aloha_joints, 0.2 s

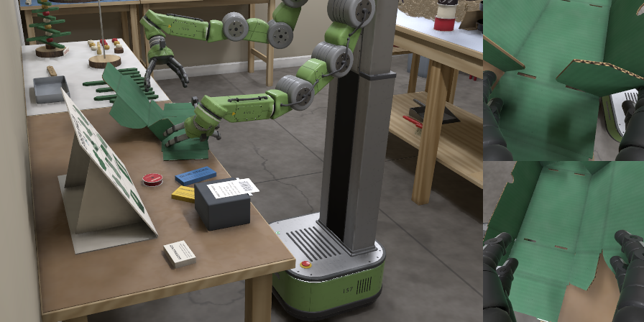R joints 16 18 70 13 93 -138 48, 592 -179 959, 1 65 -76, 100 -2 -1, 125, tips 19 -70 147, 18 70 147, -18 71 146, -18 -71 147. L joints 11 23 25 49 100 -131 45, 589 103 865, -2 -79 -62, -100 2 0, 126, tips 18 86 139, 18 -86 139, -18 -86 139, -18 86 140. Torso joints 675. Base. Camera 1093 1733 1574, -35 -84 -42, -92 38 1
[0.199, 0.395, 0.442, 0.854, 1.749, -2.289, 0.792, 1.00, 0.018, 0.086, 0.139, 0.018, -0.086, 0.139, -0.018, -0.086, 0.139, -0.018, 0.086, 0.140, 0.274, 0.310, 1.224, 0.226, 1.629, -2.406, 0.846, 0.99, 0.019, -0.070, 0.147, 0.018, 0.070, 0.147, -0.018, 0.071, 0.146, -0.018, -0.071, 0.147, 0.675, 0.000, 0.000, 0.000]

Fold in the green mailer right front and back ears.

[0.199, 0.384, 0.465, 0.831, 1.739, -2.277, 0.773, 1.00, 0.018, 0.086, 0.139, 0.018, -0.086, 0.140, -0.018, -0.086, 0.139, -0.018, 0.085, 0.139, 0.270, 0.410, 1.089, 0.249, 1.600, -2.374, 0.812, 1.00, 0.019, -0.076, 0.146, 0.018, 0.076, 0.146, -0.018, 0.077, 0.145, -0.018, -0.077, 0.146, 0.679, 0.000, 0.000, 0.000]
